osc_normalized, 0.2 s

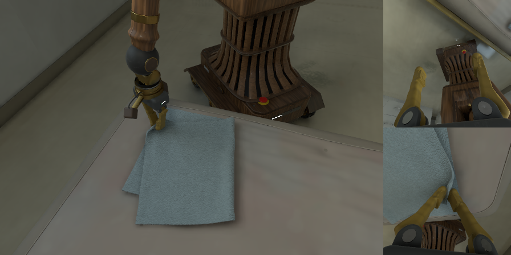R 313 -542 47, 0 0 -100, -92 -39 0, 6. L 409 51 371, 0 0 -100, 0 -100 0, 100. Camera 795 -629 567, -61 24 -75, 42 91 -5

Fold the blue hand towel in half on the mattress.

[-0.051, 0.053, 0.005, -0.006, -0.008, -0.075, 0.86, 0.000, 0.000, 0.000, 0.000, 0.000, 0.000, -1.00]
